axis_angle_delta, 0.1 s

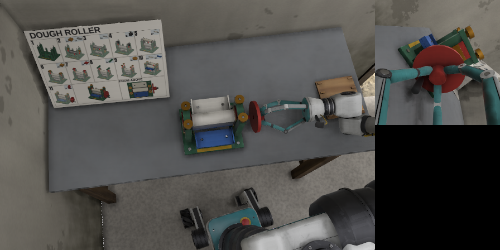R 400 -144 75, 18 98 -10, 86 -10 49, 24, tips 0 -17 197, 15 10 198, -18 10 199. Base. Camera 93 207 1179, 30 -9 -95, -29 -96 0

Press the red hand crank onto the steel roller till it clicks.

position: 0.1 0.2 0.1; rotation: -0.47 -0.71 -0.53 0.9; gripper: 3.6; thumb: 0.0 3.0 -1.2; index: -4.1 -2.3 -2.3; middle: 4.6 -2.4 -2.5
base: 0.0 0.0 0.0
